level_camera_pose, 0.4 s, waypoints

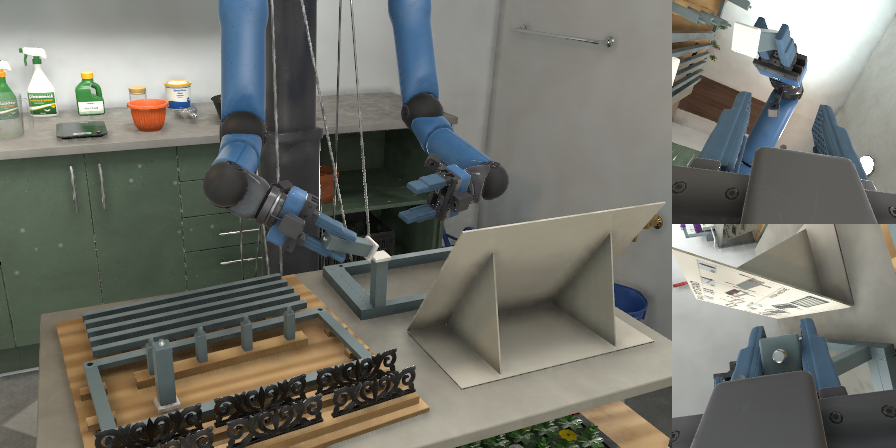R 21 438 1009, 89 45 -7, -45 89 -5, 29. L 149 404 1135, -79 1 -62, 16 -96 -22, 55. Base. Camera 1492, 1 37 93, 100 -2 0
R505609502589545493455589495029 L537601534421501438516404478055 B500500500

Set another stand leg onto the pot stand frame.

R517602514598520501481596520000
